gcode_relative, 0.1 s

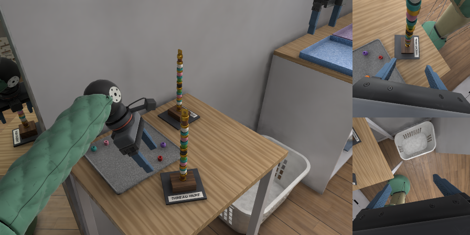R 594 -440 364, 0 0 -100, 0 -100 0, 110. L 615 227 143, -32 -38 -87, -77 63 0, 76. Base. Camera 106 528 712, 64 -49 -60, -60 -80 1

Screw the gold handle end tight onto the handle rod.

T2 G91 G1 X-1.4 Y-4.1 Z-12.7 A-1.5 B1.2 C2.0 S76.4
